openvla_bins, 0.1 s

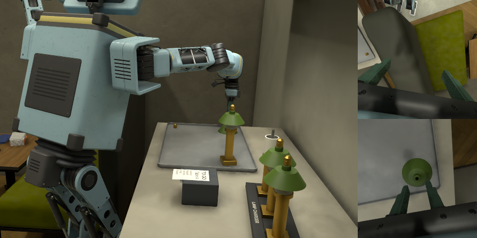R 249 -35 1786, -4 96 28, 4 -28 96, 35. L -381 -353 1766, -4 96 28, -84 -18 51, 110. Base. Camera 1382, 4 -96 -28

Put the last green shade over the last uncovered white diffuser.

128 134 130 128 128 128 82 128 128 128 128 128 128 255 128 128 128
